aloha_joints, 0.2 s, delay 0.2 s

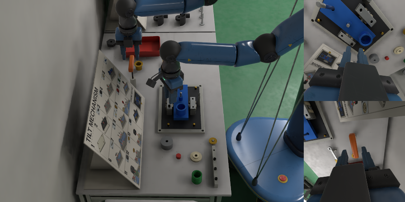R joints 1 46 56 0 -102 -66, 685 -227 169, 0 0 -100, 90 -43 0, 40. L joints -23 40 57 0 -96 -153, 617 -9 110, 1 0 -100, -7 100 0, 22. Torso joints 774. Base. Camera 1071 986 1286, -24 -63 -74, -92 40 -4
[-0.396, 0.692, 0.996, -0.001, -1.680, -2.673, 0.23, 0.019, 0.800, 0.980, 0.003, -1.778, -1.149, 0.43, 0.774, 0.000, 0.000, 0.000]

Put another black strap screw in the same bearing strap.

[-0.328, 0.609, 1.151, -0.005, -1.758, -1.923, 0.23, 0.019, 0.799, 0.982, 0.003, -1.779, -1.149, 0.43, 0.774, 0.000, 0.000, 0.000]
